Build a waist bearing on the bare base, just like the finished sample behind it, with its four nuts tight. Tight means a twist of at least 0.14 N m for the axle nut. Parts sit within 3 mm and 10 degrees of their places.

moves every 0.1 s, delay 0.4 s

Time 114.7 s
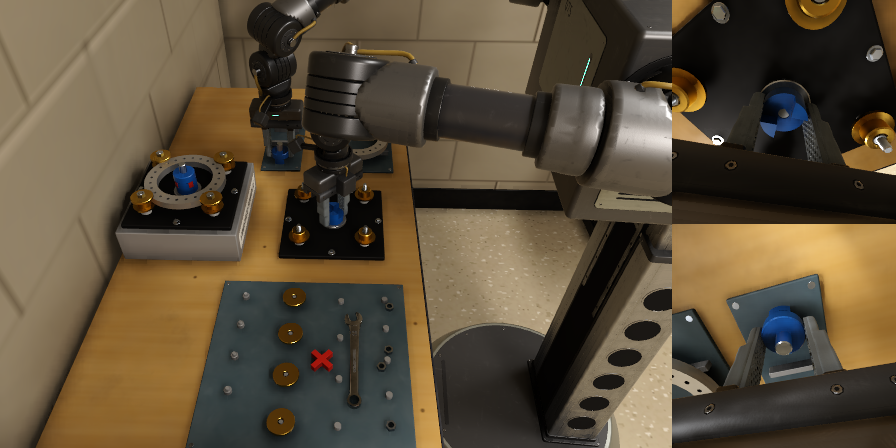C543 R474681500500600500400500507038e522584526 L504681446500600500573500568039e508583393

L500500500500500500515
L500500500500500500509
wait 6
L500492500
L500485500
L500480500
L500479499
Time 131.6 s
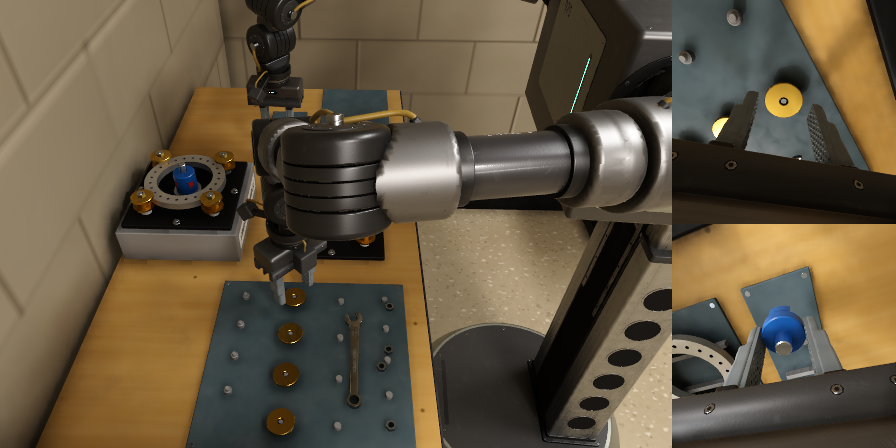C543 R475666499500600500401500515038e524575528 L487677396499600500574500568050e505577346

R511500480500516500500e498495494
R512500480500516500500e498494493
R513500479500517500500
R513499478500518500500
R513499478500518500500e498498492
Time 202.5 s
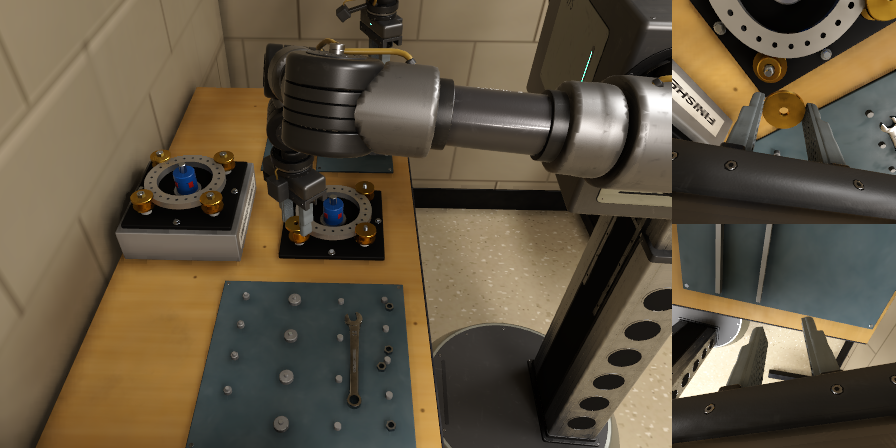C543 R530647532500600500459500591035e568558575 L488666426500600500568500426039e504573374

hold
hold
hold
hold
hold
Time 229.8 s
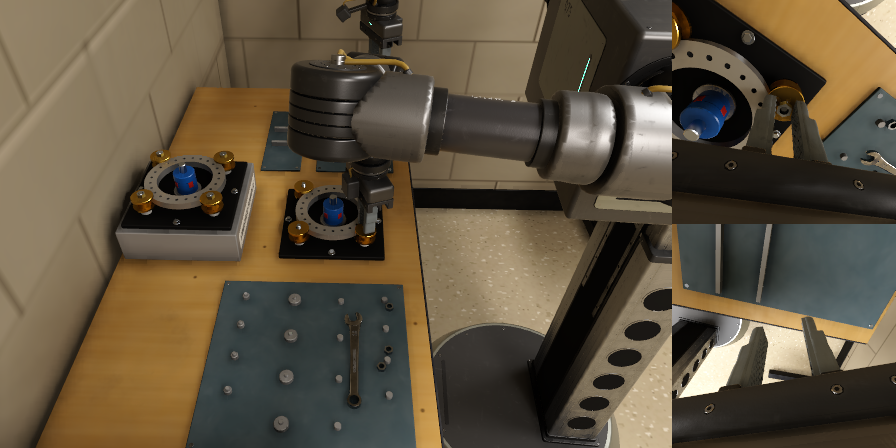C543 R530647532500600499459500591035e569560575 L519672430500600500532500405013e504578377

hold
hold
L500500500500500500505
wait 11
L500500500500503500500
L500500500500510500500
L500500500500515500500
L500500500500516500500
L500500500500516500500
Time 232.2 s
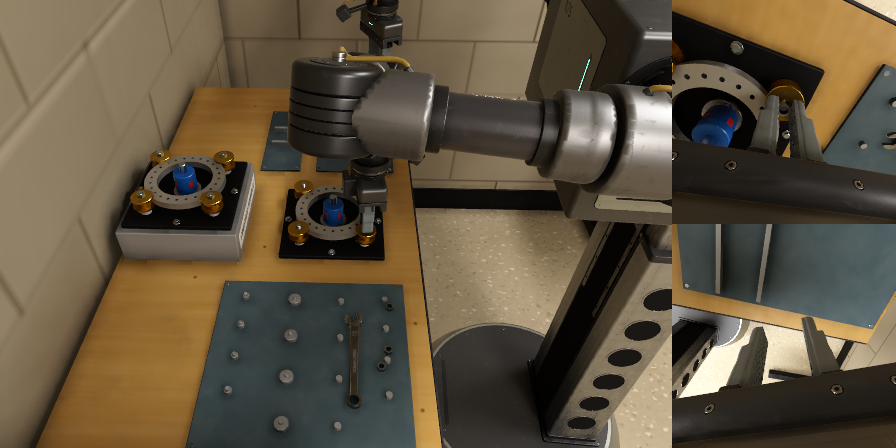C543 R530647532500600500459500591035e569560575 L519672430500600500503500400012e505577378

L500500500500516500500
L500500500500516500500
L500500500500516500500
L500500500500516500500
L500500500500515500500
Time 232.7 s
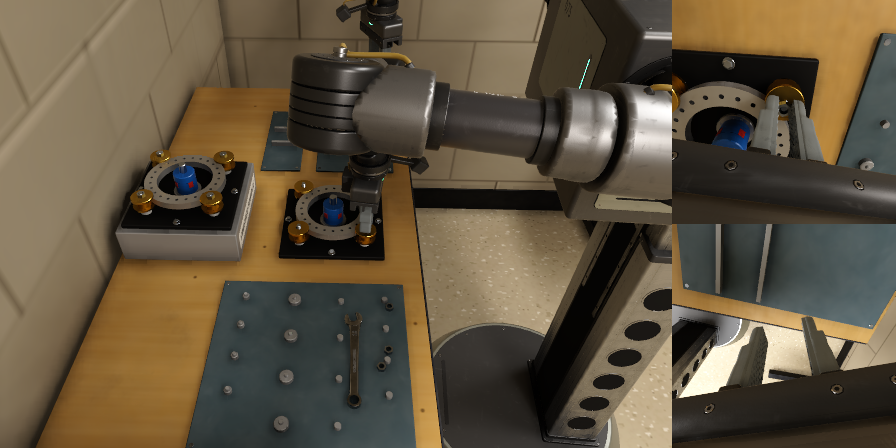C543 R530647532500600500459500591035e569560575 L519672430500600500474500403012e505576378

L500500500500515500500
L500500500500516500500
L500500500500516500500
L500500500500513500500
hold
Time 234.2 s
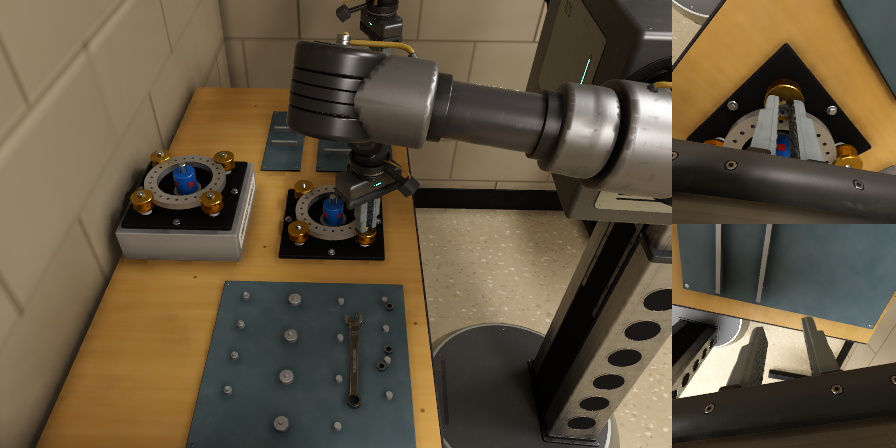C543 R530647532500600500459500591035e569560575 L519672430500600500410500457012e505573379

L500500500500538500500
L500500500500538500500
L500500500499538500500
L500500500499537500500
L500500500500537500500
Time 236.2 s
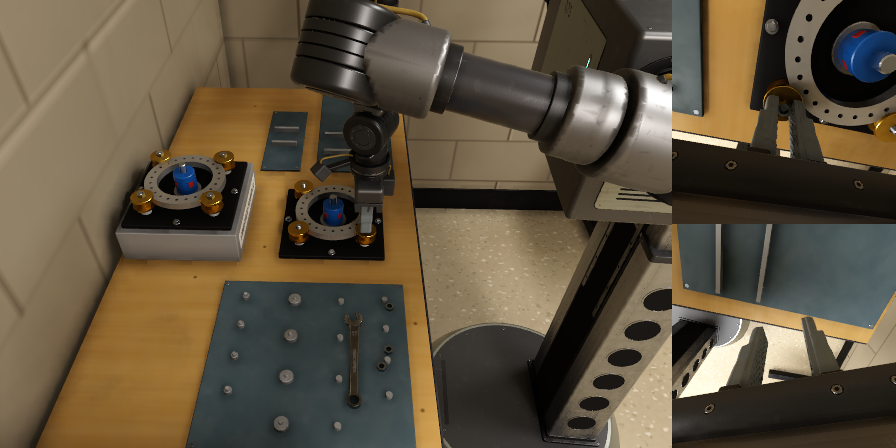C543 R530647532500600499459500591035e569560575 L519672430499600500502500600026e507564384

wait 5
L500500500500493500500
L500500500500481500500
L501500499500471500500
L501500500500468500500
L500500500500468500500
L500500500501468500500
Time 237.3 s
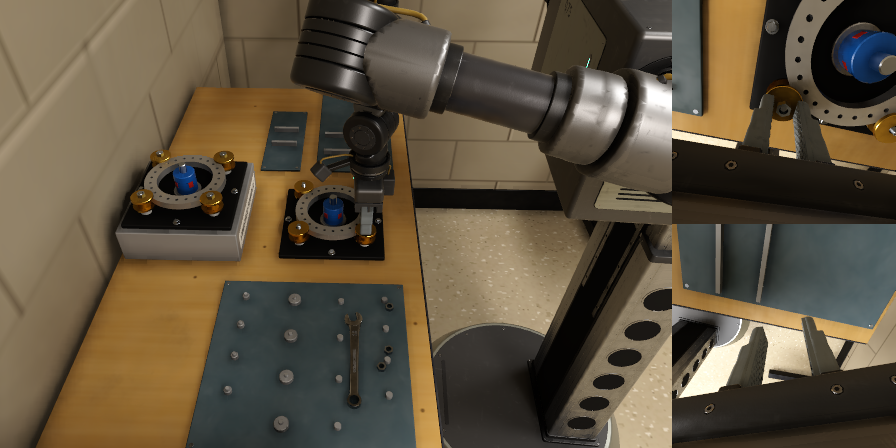C543 R530647532500600499459500591035e569560575 L519672430499600500495500600021e507565383

L500500500501468500500
L500500500500468500500
L500499500500468500500
L501499500500468500500
L501500500500468500500
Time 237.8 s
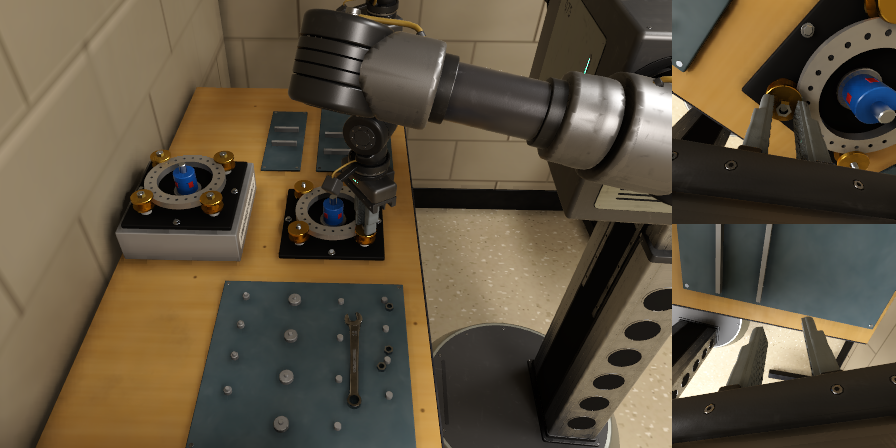C543 R530647532500600499459500591035e569560575 L519672430500600500442500581021e506569381

L500500500500467500500
L500500500500468500500
L500500500500468500500
L500500500500468501500
L500500500500468501500
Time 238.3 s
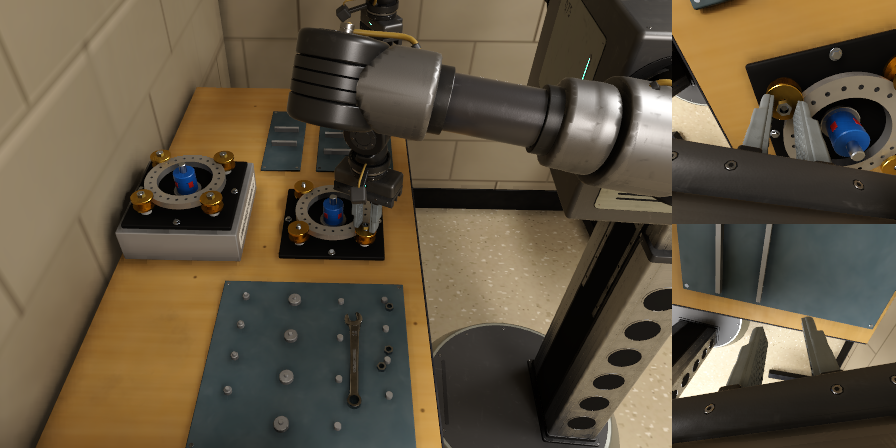C543 R530647532500600499459500591035e569560575 L519672430500600500407500536021e505572380

L500500500500468500500
L501500500500468500500
L500500499500468500500
L500500500500468500500
L500500500500468500500
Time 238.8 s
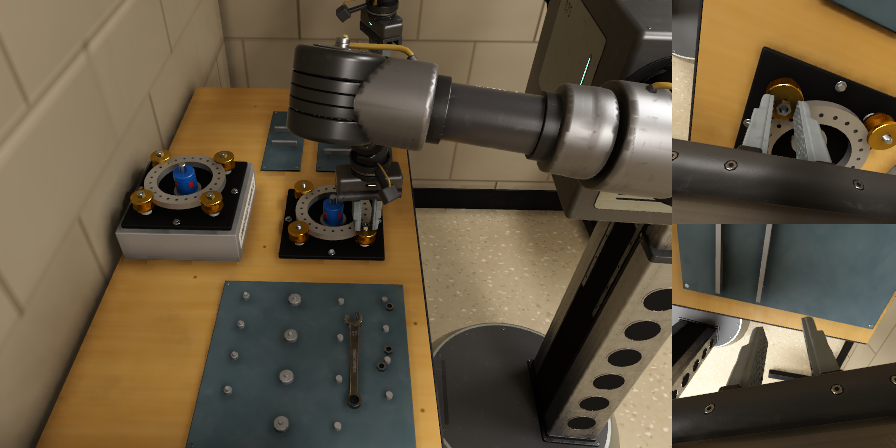C543 R530647532500600499459500591035e569560575 L519672431499600500402499479021e505575379

L500500500501468500500
L500500499501467500500
L500500499500468500500
L500500500500468500500
L500500500500468500500
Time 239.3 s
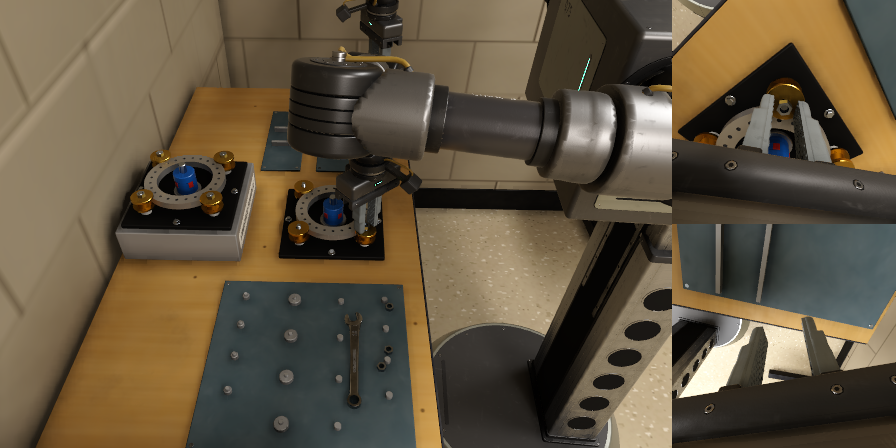C543 R530647532500600499459500591035e569560575 L519672430500600500430500429021e504579377

L500500500500468500500
L500500500500475500500
L500500500500487500500
hold
hold
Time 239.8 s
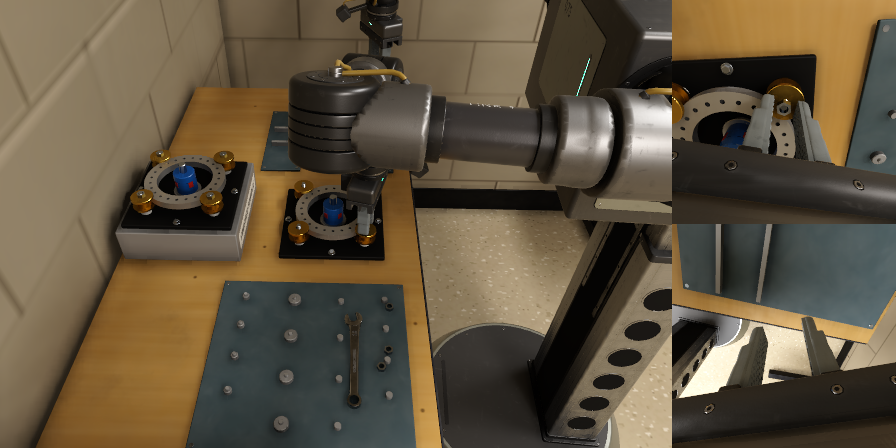C543 R530647532500600499459500591035e569560575 L519672430500600500481500402021e504582376

hold
hold
hold
hold
L501500500500500500496
hold
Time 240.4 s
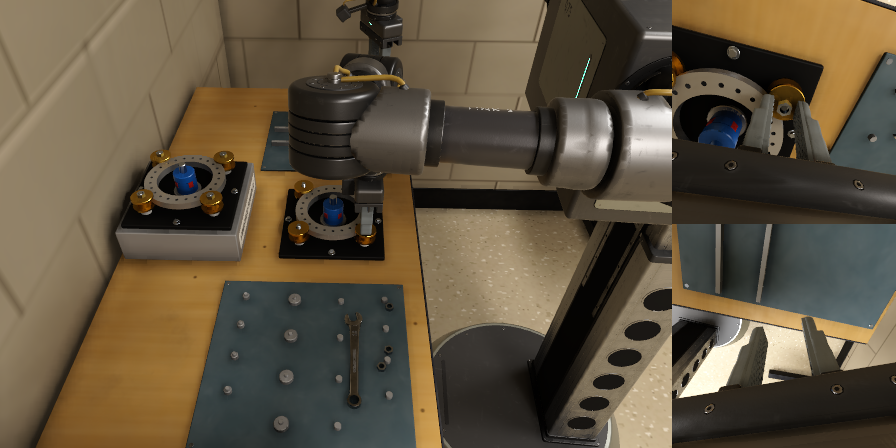C543 R530647532500600499459500591035e569560575 L519672430500600500498500400021e504582376

L500500500500500500496
hold
L500500500500500500496
hold
hold
hold
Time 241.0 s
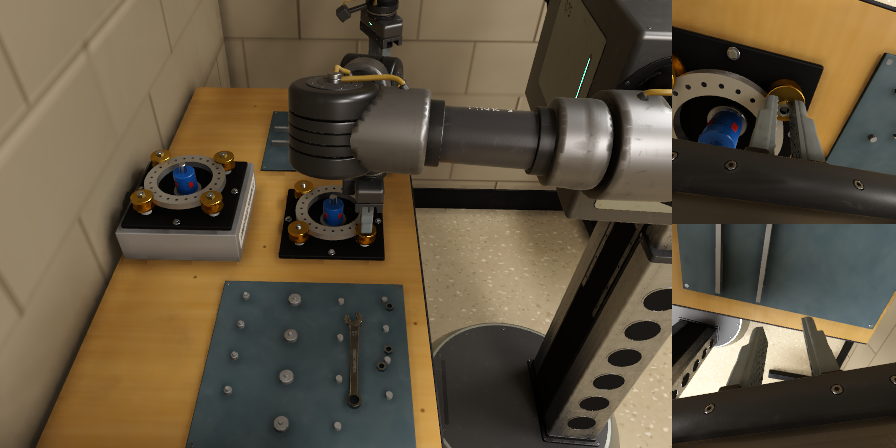C543 R530647532500600499459500591035e569560575 L519672430500600500498500400014e504583376

L500500500500500500497
L500500500500500500497
L500500500500500500497
L500500500500500500497
L500500500500500500497
L500500500500500500497
L500500500500500500497
L500500500500500500497
L500500500500500500497
L500500500500500500497
L500500500500500500497
L500500500500500500497
L500500500500500500497
L500500500500500500497
L500500500500500500497
L500500500500500500497
L500500500500500500497
L500500500500500500497
L500500500500503500497
L500500500500517500497
L500500500500532500497
L500500500500540500497
L500500500500542500505
L500500500500542500500
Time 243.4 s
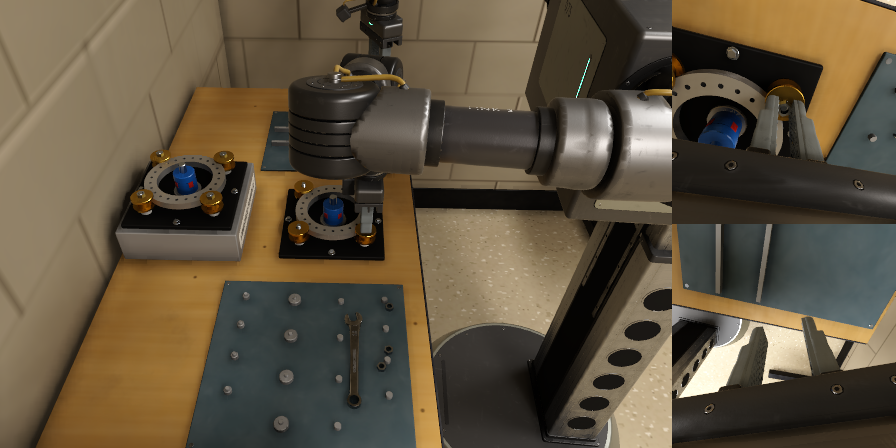C543 R530647532500600499459500591035e569560575 L519672430500600500494500400013e504582376

L500500500500542500500
L500500500500541500500
L500500500500541500500
L500500500500542501500
L500500500500542501500
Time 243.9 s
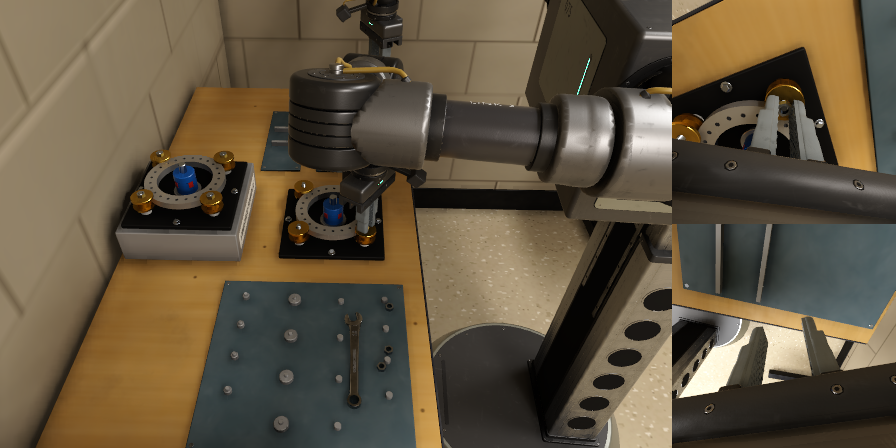C543 R530647532500600500459500591035e569560575 L519672430500600500430500429012e504580377

L500500500500542500500
L500500500499542500500
L500500500499541500500
L500500500500541500500
L500500500500541500500
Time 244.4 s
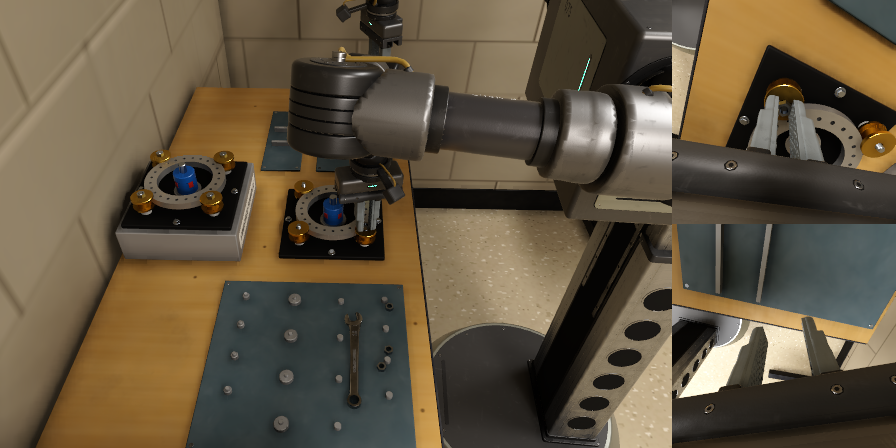C543 R530647532500600500459500591035e569560575 L519672430499600500400499495012e505577378

L500500500500542500500
L500500500500542500500
L500500500499541500500
L500500500499542500500
L500500500500542500500
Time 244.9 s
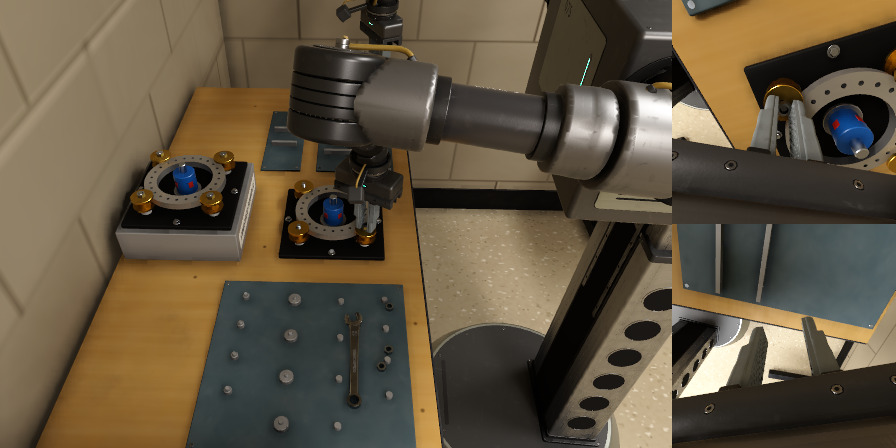C543 R530647532500600500459500591035e569560575 L519672430499600500423499564012e505574379

L500500500500538500500
L500500500500524500500
L500499500500510500500
hold
hold
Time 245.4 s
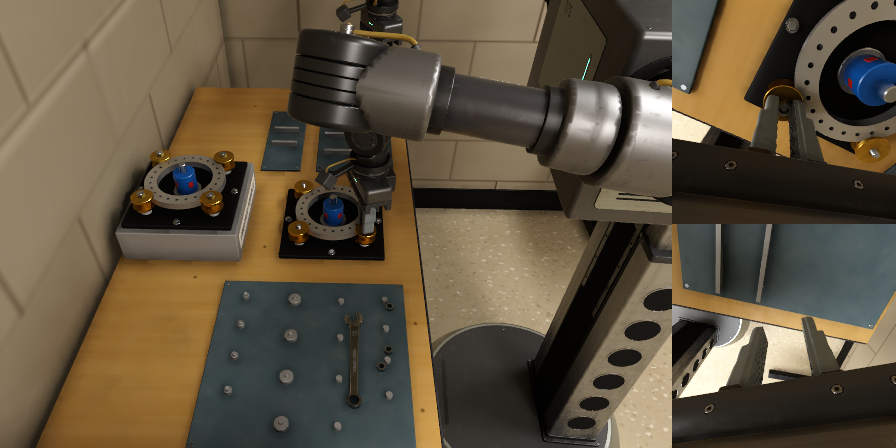C543 R530647532500600499459500591035e569560575 L519672430499600500488500599012e506570381

L500500500500500500514
L500500500500500500509
hold
hold
hold
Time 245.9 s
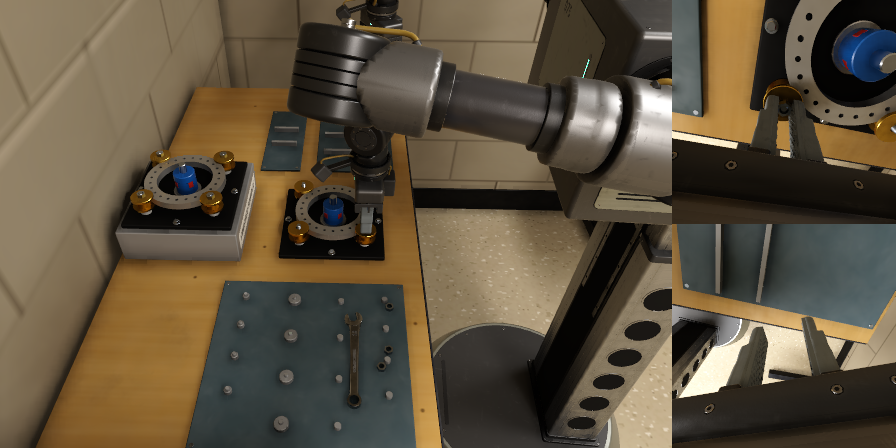C543 R530647532500600499459500591035e569560575 L519672430499600500503500600012e506570381

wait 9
L500500500500493500500
L500500500500481500500
L500500499500471500500
L500500499500468500500
L500499500501468500500
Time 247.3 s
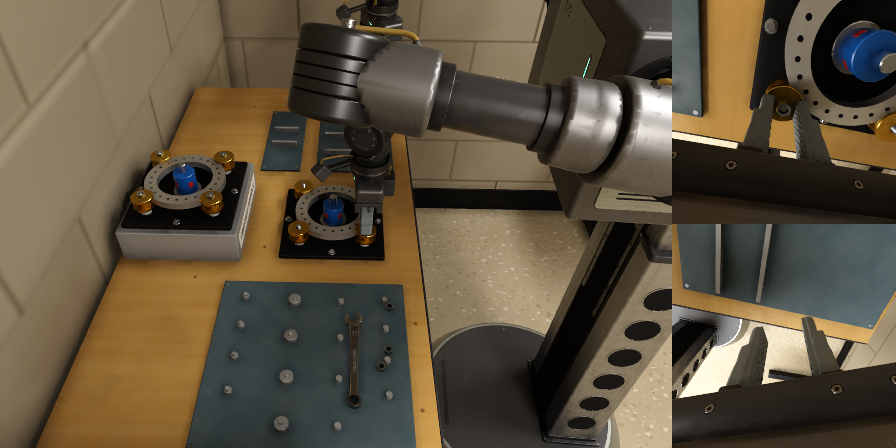C543 R530647532500600499459500591035e569560575 L519672430499600500499500600021e506570381

L500500500500468500500
L501500500500468500500
L501500501500468500500
L500500500500468501500
L500500500500467500500
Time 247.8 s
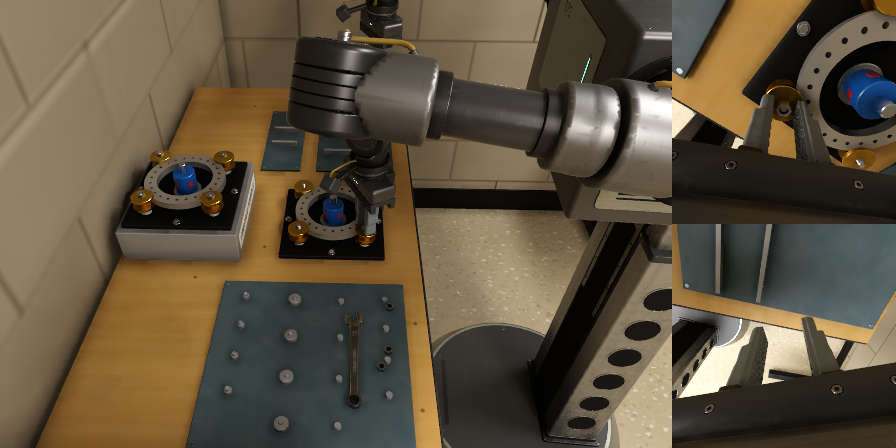C543 R530647532500600499459500591035e569560575 L519672430500600500447500585021e505573379

L500500499500468500500
L500500499500468500500
L500500500500468500500
L500500500501468500500
L500500500500468501500
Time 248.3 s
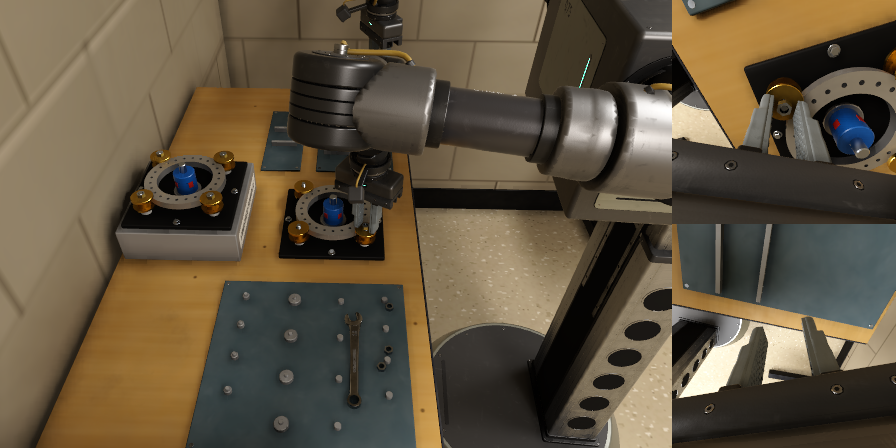C543 R530647532500600499459500591035e569560575 L519672430500600500409500542021e505577378

L500500500500468501500
L500499500500468500500
L500500500500468500500
L500500500500468500500
L501500500501468500500
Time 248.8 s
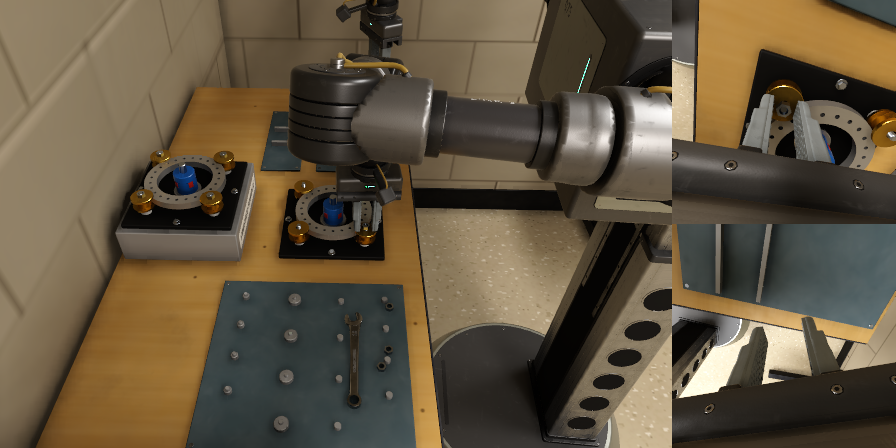C543 R530647532500600499459500591035e569560575 L519672430499600500401499485021e504580377

L500500499500468500500
L500500499500468500500
L500500500500468500500
L501500500500468500500
L500500500500468500500
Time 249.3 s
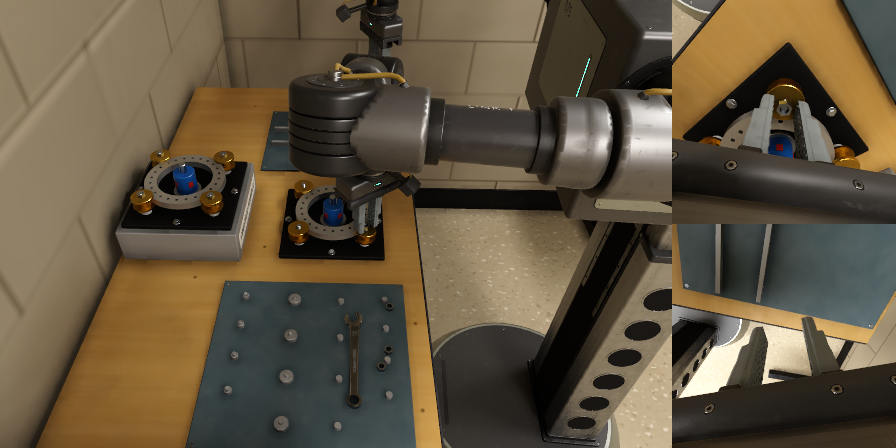C543 R530647532500600499459500591035e569560575 L519672430499600500426499433021e504583376

L500500500500468500500
L500500500500467500500
L500500499500475500500
L500500500500487500500
hold
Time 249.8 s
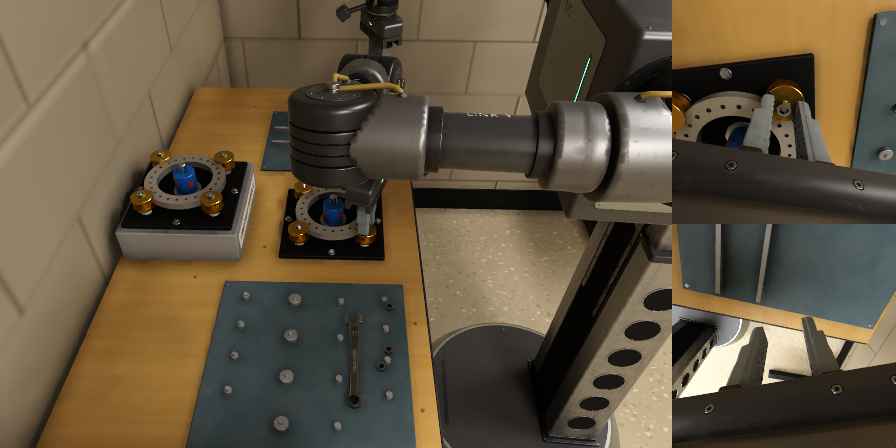C543 R530647532500600499459500591035e569560575 L519672430500600500474500403021e504586376

hold
hold
hold
hold
hold
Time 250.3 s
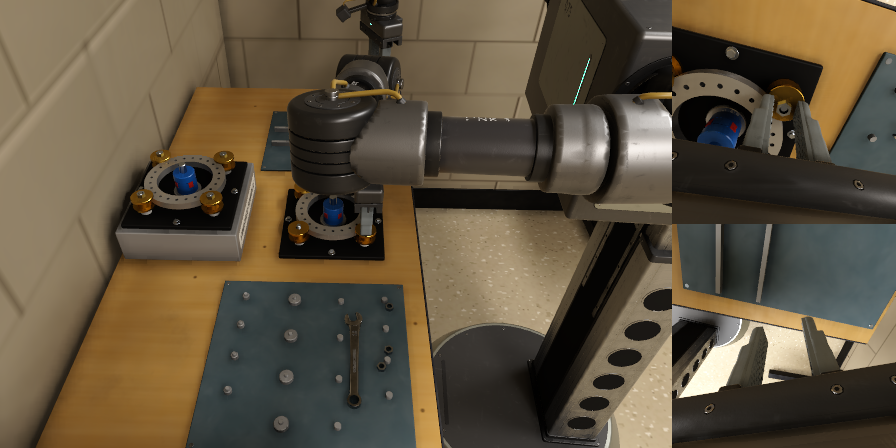C543 R530647532500600499459500591035e569560575 L519672430500600500498500400021e504587375

L501500499500500501496
hold
L500499500
L500499500500500500496
L500500500
L500500500500500500496
hold
L500500499500500500497
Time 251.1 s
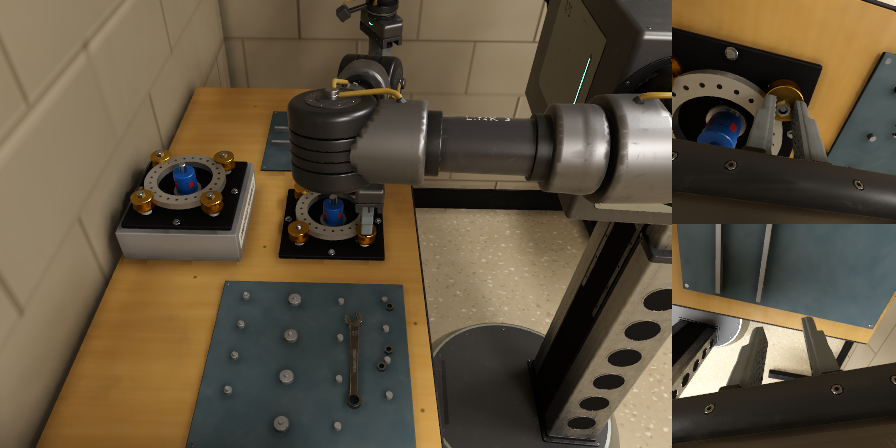C543 R530647532500600499459500591035e569560575 L519672430499600500497500400013e504587376

L500500499500500500497
L500500499500500500497
L500500499500500500505
hold
L500500500
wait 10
L500500500500509500500
L500500500500525500500
L500500499500537500500
L500500499500541500500
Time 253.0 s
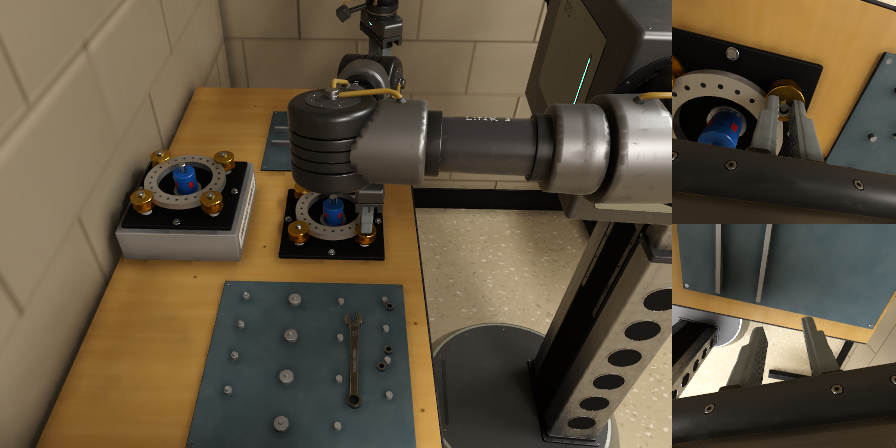C543 R530647532500600499459500591035e569560575 L519672430499600500497500400012e504587375

L500500499499541500500
L500500499499542500500
L500500500499542500500
L500500500500542500500
L500500500500541500500
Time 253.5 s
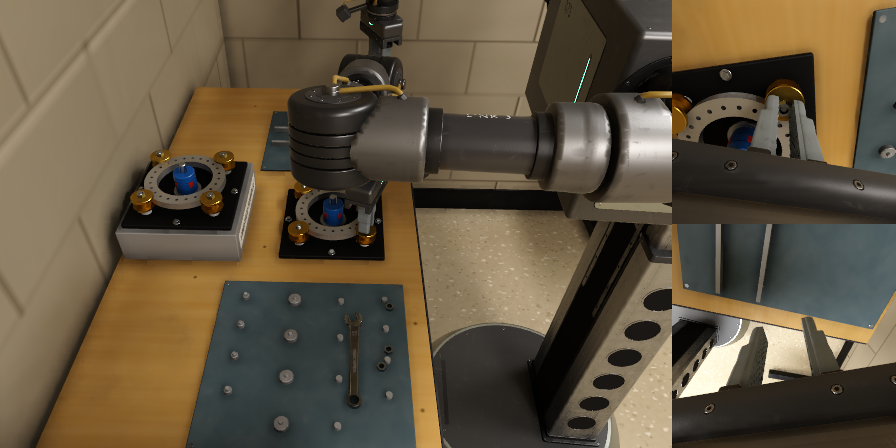C543 R530647532500600499459500591035e569560575 L519672430499600500448500415012e504585376

L500500500500542500500
L500500500500542500500
L500500500500542500500
L500500500499541500500
L500500500499541500500
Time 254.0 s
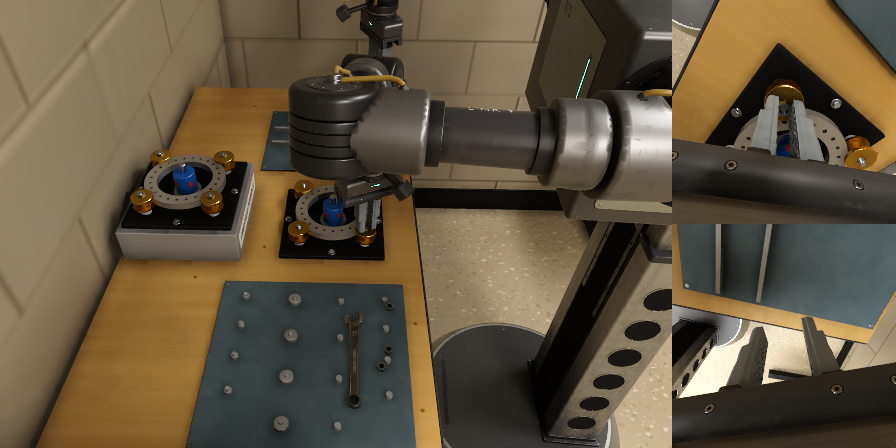C543 R530647532500600500459500591035e569560575 L519672430499600500404499473012e504582376

L500500500500541500500
L500500500500542500500
L500500500500542500500
L500500500499541500500
L500500500499542500500
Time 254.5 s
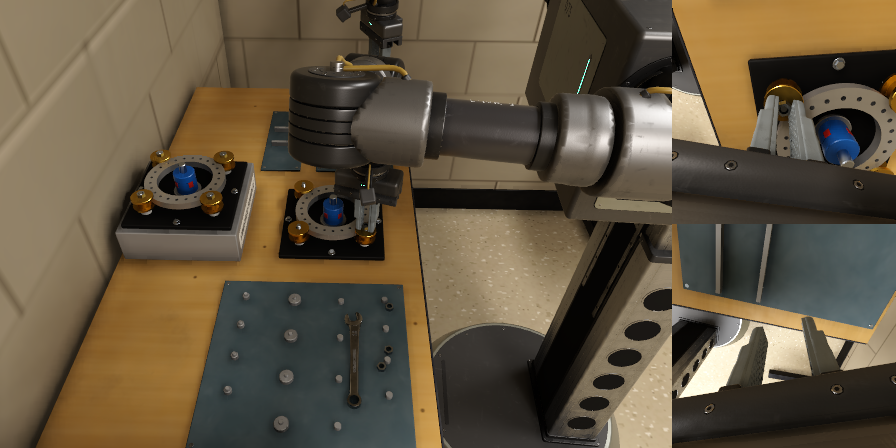C543 R530647532500600499459500591035e569560575 L519672430499600500411499546012e504579377

L500500500500542500500
L500500500500541500500
L500500500500532500500
L500500500500517500500
hold
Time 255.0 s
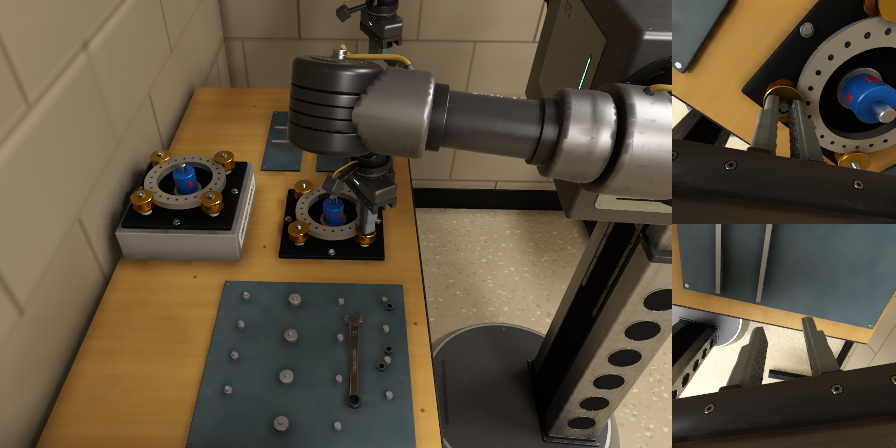C543 R530647532500600499459500591035e569560575 L519672430499600500467500594012e505576378

hold
L500500500500500500515
L500500500500500500509
hold
hold
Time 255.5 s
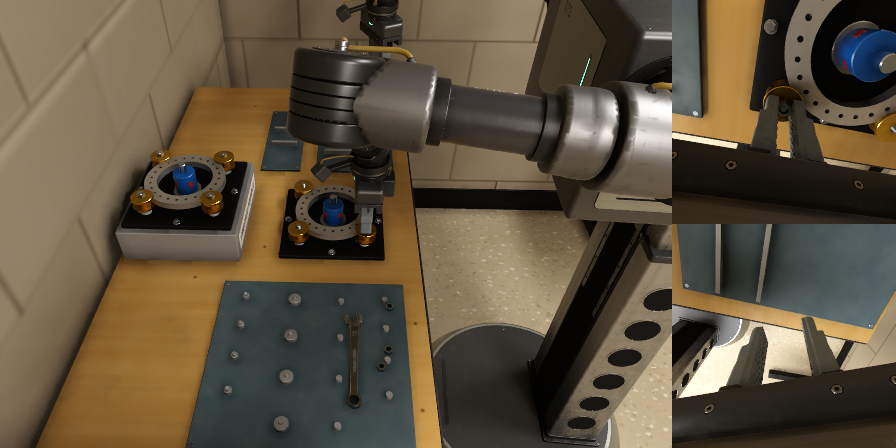C543 R530647532500600499459500591035e569560575 L519673430499600500503500600012e505575378

hold
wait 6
L500500500500493500500
L500500500500481500500
L500500499500472500500
L500500499500468500500
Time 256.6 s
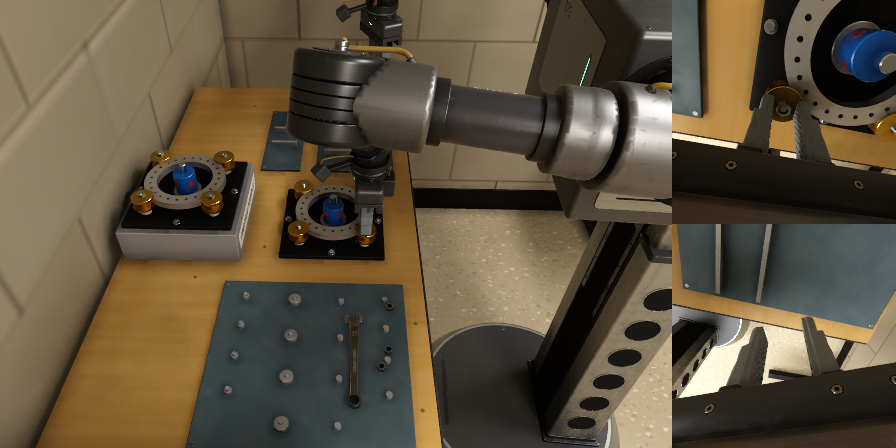C543 R530647532500600499459500591035e569560575 L519673430499600500503500600021e505575379

L500500500500467500500
L501500501500468500500
L501500500500468500500
L500500500500468501500
L499500499500467501500
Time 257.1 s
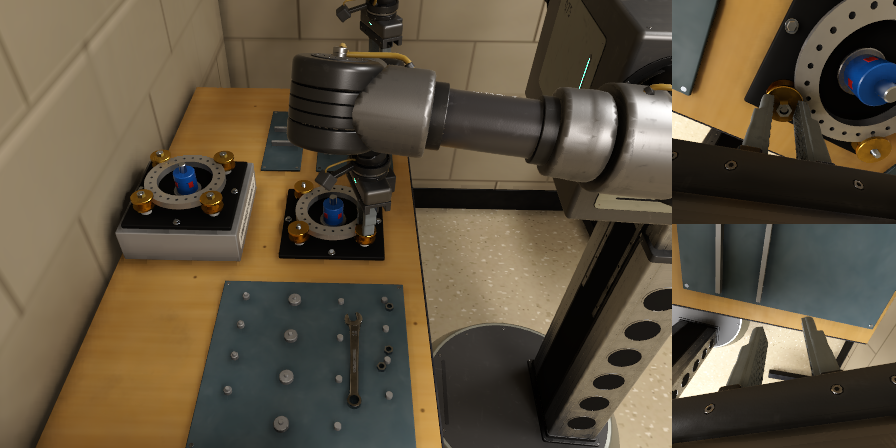C543 R530647532500600499459500591035e569560575 L519673430499600500463500593021e505577378

L500499500501468500500
L501500500501468500500
L501500500500468500500
L500500500500468500500
L500500500500468500500
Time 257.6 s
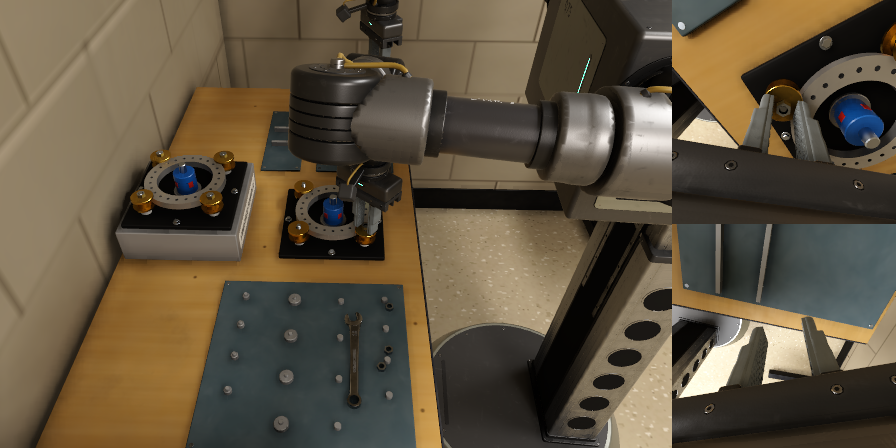C543 R530647532500600499459500591035e569560575 L519673430499600500418499557021e504580377

L500500499500468500500
L500500499500468500500
L500500499500468500500
L500500500500468500500
L500500500500468501500
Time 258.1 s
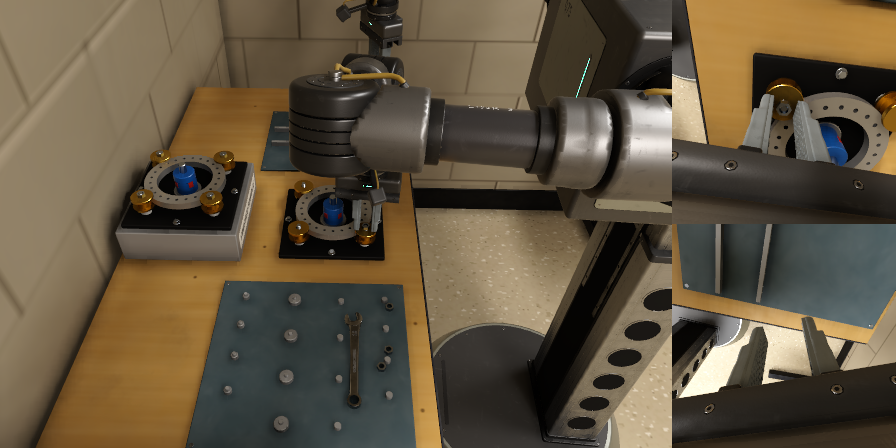C543 R530647532500600499459500591035e569560575 L519673430499600499400499503021e504583376

L501500500500468501500
L501500500500468500500
L501500500501468500500
L500500499501468500500
L500500499500468500500
